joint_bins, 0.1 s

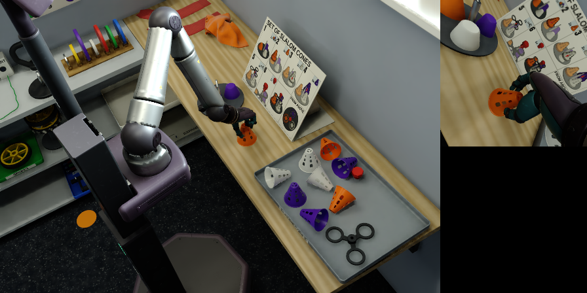R joints -33 57 -26 125 -18 -39 22, 463 65 53, 4 -13 -99, 94 33 0, 42, tips 15 17 124, 24 75 125, 6 73 125, -10 41 61, -21 39 56. Torso joints 782. Base. Camera -191 -992 1434, 29 58 -76, 79 -60 -16

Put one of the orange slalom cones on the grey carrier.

127 125 128 129 127 130 128 72 128 128 128 128 128 128 128 128 128 128 128 128 128 128 128 128 128 128 128
